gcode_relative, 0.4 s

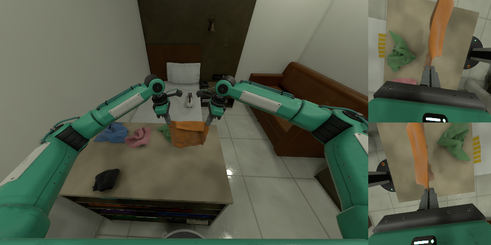R 613 -125 1091, 1 21 -98, 100 -4 0, 2. L 619 80 1092, -1 -21 -98, -100 4 0, 3. Base. Head 0 42. Camera 140 0 1522, 74 0 -67, 0 -100 0

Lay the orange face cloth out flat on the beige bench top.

T1 G91 G1 X0.0 Y-6.8 Z-0.1 A0.0 B0.0 C0.0 S0.0
T2 G91 G1 X0.6 Y6.7 Z0.2 A0.0 B0.0 C0.0 S0.0
